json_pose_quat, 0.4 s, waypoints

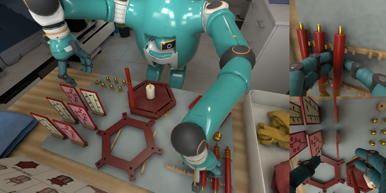R 552 -177 1020, 0 0 -100, -100 0 0, 60, tips 0 -39 145, 12 38 147, -12 38 147. L 658 290 817, -12 34 -93, 0 -94 -34, 21, tips 0 20 146, 12 -19 147, -12 -19 147. Base. Camera 848 190 1340, -62 -27 -74, -33 94 -7
{"right": {"position": [0.552, -0.177, 1.020], "rotation": [0.002, 0.709, -0.705, 0.000], "gripper": 0.060, "thumb": [0.000, -0.039, 0.145], "index": [0.012, 0.038, 0.147], "middle": [-0.012, 0.038, 0.147]}, "left": {"position": [0.658, 0.290, 0.817], "rotation": [0.173, -0.983, -0.009, 0.060], "gripper": 0.021, "thumb": [0.000, 0.020, 0.146], "index": [0.012, -0.019, 0.147], "middle": [-0.012, -0.019, 0.147]}, "base": [0.000, 0.000, 0.000]}

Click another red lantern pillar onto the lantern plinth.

{"left": {"position": [0.657, 0.289, 0.815], "gripper": 0.000, "thumb": [0.000, 0.014, 0.145], "index": [0.012, -0.013, 0.147], "middle": [-0.012, -0.013, 0.147]}}
